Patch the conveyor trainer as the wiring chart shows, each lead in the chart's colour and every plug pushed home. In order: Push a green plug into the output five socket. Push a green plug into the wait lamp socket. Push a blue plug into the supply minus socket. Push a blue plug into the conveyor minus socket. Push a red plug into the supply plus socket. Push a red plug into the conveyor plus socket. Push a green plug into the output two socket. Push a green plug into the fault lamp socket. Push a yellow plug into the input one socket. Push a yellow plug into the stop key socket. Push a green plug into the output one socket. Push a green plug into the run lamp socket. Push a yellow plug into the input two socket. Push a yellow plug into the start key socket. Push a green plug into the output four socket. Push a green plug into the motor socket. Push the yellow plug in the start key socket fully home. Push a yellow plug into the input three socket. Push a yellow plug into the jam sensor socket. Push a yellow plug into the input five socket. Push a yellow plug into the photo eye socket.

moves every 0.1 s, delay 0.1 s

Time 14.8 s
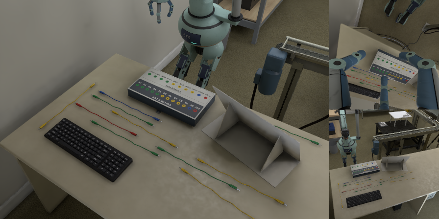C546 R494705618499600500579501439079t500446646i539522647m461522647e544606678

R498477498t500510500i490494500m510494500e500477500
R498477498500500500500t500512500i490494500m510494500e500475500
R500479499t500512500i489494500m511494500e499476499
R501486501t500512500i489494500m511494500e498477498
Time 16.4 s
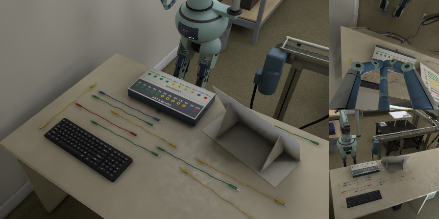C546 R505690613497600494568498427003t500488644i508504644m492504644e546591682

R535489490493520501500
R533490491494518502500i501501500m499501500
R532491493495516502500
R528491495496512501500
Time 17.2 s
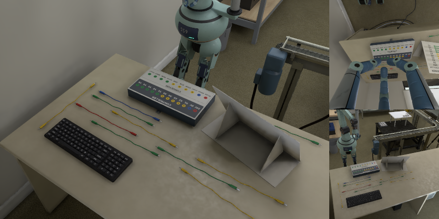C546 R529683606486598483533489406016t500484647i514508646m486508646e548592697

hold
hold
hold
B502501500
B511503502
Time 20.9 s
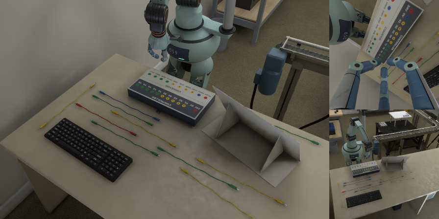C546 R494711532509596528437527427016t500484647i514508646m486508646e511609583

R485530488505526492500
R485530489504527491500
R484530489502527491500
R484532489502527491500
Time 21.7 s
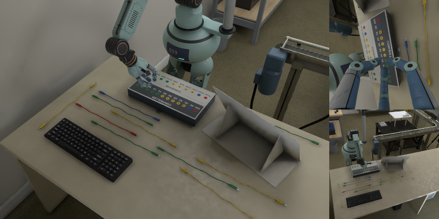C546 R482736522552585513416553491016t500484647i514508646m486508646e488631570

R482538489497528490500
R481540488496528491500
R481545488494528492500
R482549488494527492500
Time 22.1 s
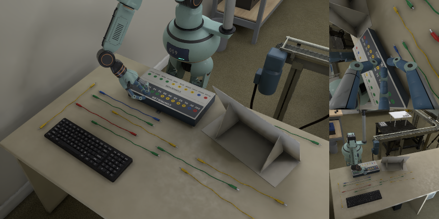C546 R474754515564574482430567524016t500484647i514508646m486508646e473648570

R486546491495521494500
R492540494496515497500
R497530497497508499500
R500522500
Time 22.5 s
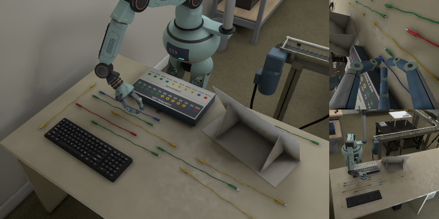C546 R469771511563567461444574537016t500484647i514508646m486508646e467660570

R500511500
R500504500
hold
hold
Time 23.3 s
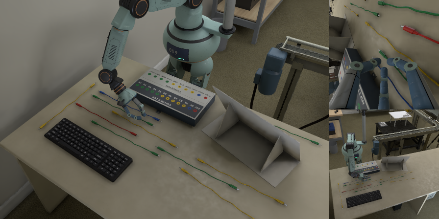C546 R471779509561567458444574538016t500484647i514508646m486508646e467665569

R515511491
R512511493
R507510496
R502510499
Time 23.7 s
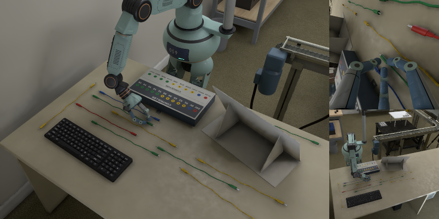C546 R477784506561567458444574538016t500484647i514508646m486508646e470668565

R500511500
R500512500
R501513500i501504502m500504502
R502513500i502506503m498506503
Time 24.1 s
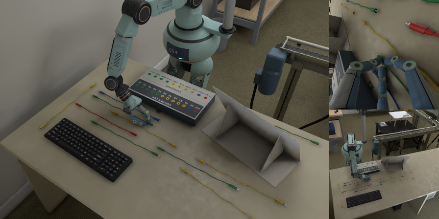C546 R476786506561567458444574537013t500484647i513500643m486499644e469671565

R503512499i504509505m498509504
Ri504512506m497512505
Rt500502499i505514506m497515505
Ri506516506m497517506
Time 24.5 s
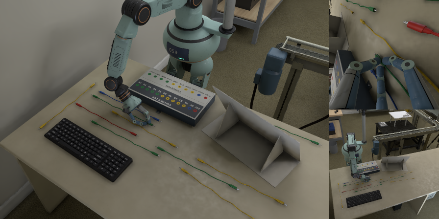C546 R476787506561567458445574537014t500482647i512497643m486497643e469672565

Ri486502495m515503496
Rt500502499i479498488m521499488
hold
Rm516500490
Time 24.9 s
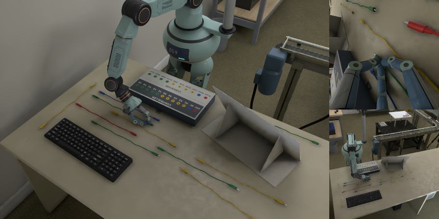C546 R476787506561567458445574537009t500482647i509496641m492496641e469672565

hold
hold
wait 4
R500495505
R495482512502501501500
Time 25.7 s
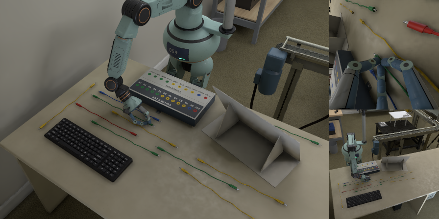C546 R476787506561567458445574537009t500481646i509496641m492496641e469672565

R488465519504503506500
R483454526508504511500m516498490
R479455533512505515500
R476463539514506517500
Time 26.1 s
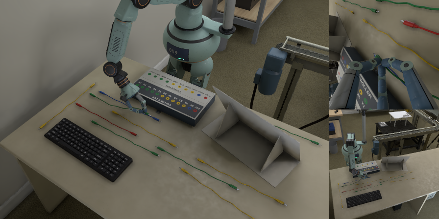C546 R470772516550577461439564546006t500483646i508497642m493498641e470654570

R474470542516507518500
R473474543518507519500
R475480539518507517500
R478485533516507515500
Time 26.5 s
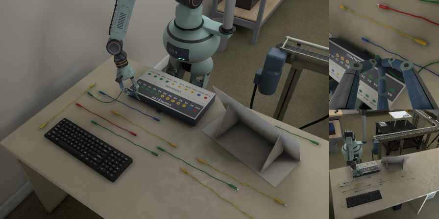C546 R459760534524594476432534565006t500483646i508497642m493498641e477631580

R481488529515506514500
R483489526514505513500
R483489525514505512500
R483489525514505511500
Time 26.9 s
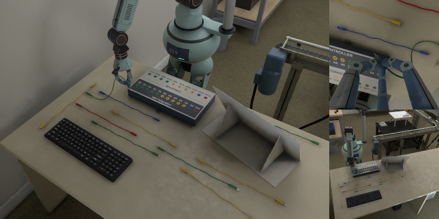C546 R450755547504600494434507575006t500483646i508497642m493498641e483622584

R482490527515505512500
R481489529516506513500
R480485535519507514500
R484483537521508514500
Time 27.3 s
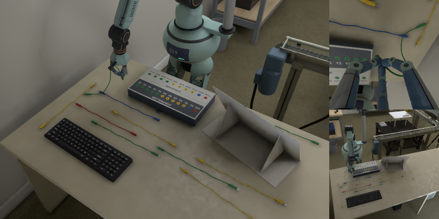C546 R441749562485597520444475579006t500483646i508497642m493498641e486619585

R507487522521508514500
R532493503521507514500
R547505487521506512500
R548517480519506510500
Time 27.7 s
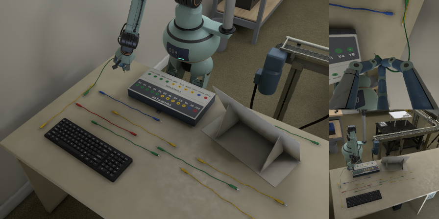C546 R448746567473585546458447574006t500483646i508497642m493498641e491620579

R536527483514505508500
R522531490509503505500
R512528495
R507520497501501500500
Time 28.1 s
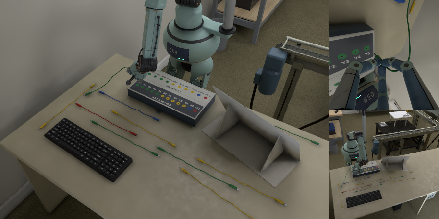C546 R462758561469572562469430564006t500483646i508497642m493498641e498638560

R503510499
R501503500
hold
R500500500
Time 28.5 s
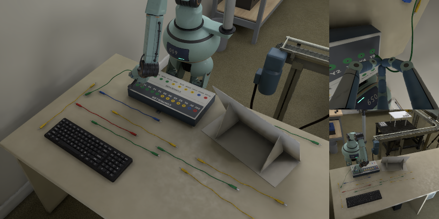C546 R463760561469572563469430565006t500483646i508497642m493498641e498640559

hold
hold
hold
hold
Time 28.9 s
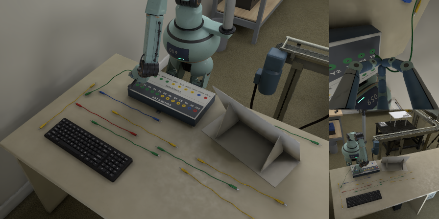C546 R463760561469572562469430565006t500483646i508497642m493498641e498640559

hold
hold
hold
hold
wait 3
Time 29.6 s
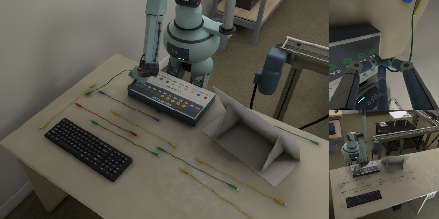C546 R463760561469572562469430565006t500483646i508497642m493498641e498639559

hold
hold
hold
hold
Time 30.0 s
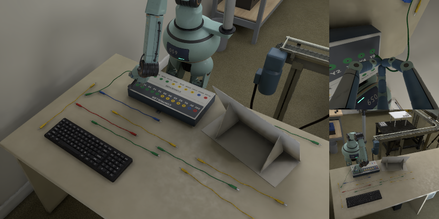C546 R463760561469572562469430565006t500483646i508497642m493498641e498639559

hold
R500501500499500501500
hold
R501502501497500501500
R501503501497500502500
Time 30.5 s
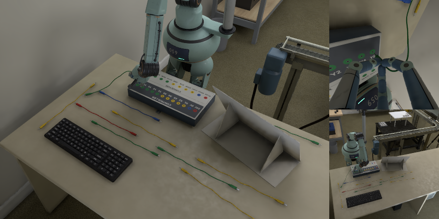C546 R463761561469572561469431566006t500483646i508497642m493498641e498639559

R501504502
R500504501
R500503500
R500503499499500500500
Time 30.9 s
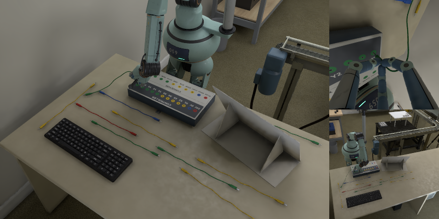C546 R463762561467573560471432567006t500483646i508497642m493498641e498639559

R500503499
R500503500
R500504500
R500505500
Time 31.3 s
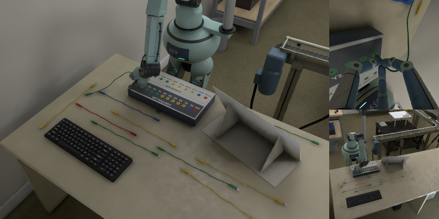C546 R463764561467574559471432568006t500483646i508497642m493498641e498640558

R500505500
R500499500
hold
R500498501
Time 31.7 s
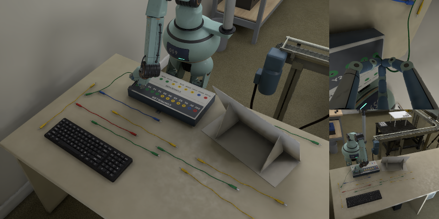C546 R463764561467574559471433568006t500483646i508497642m493498641e498640558

Ri482498489m517498489
Rm518498489
Rm519498488
R500500500
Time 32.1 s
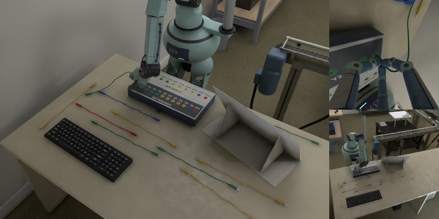C546 R463764561467574559470433568005t500483646i508498642m493498641e498640558

R501503500
R501505500
R501506500
R501506500
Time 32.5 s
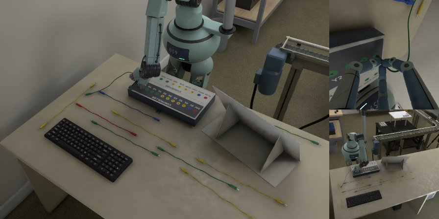C546 R463765561467574559471432568005t500484646i508499642m493500641e498641558

R500508500
R500509500i481495488
R500509501i481495488
R500510501
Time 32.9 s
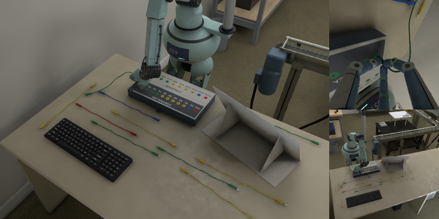C546 R463766561467573559471432567005t500484646i509502643m493503642e498642557

hold
hold
hold
R500508502
R501509501
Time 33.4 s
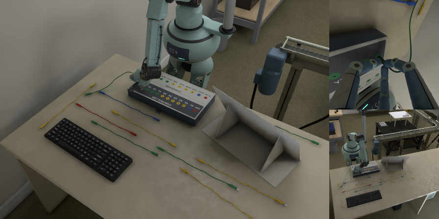C546 R464766560467573560471432567006t500484646i509504643m494505642e498643557

R501509501
R501509501
hold
hold
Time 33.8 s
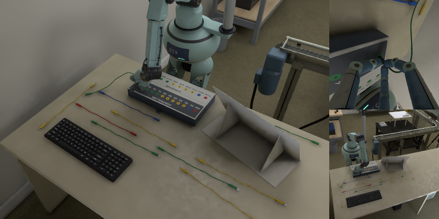C546 R464767560467573560471432567007t500484646i509504643m494505642e498644556

hold
R500505502t500500501i505503504m491503505
R500503502i506504505m490503506
R500502502i507505505m488504506
R499499502i505504503m493503503
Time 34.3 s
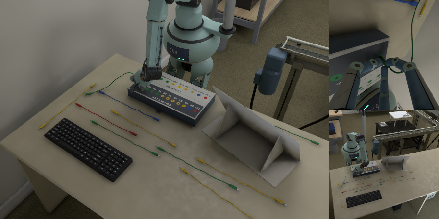C546 R464768560467573559471432567016t500484647i515508647m486508647e498644556

R500497500i501501501m499500500
R501496498i499499499m502499499
R502493496
R504489494
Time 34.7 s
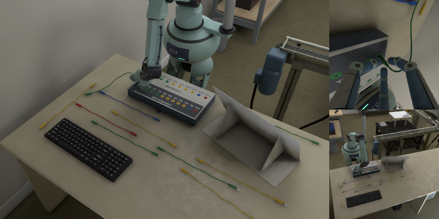C546 R464766560467574559471433568018t500484647i515509648m485508647e498643557

R506483490
R506478487
R499474491498503499500i499500500
R488474499495506497500
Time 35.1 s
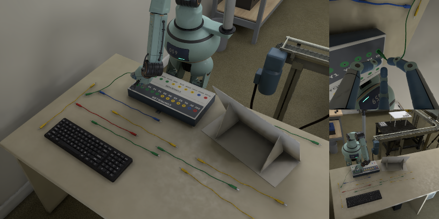C546 R466758555468574559471433568017t500484647i515508647m485508647e501638558

R474478504489511495500
R464484506484516494500
R462492506481519494500
R464501506480519495500
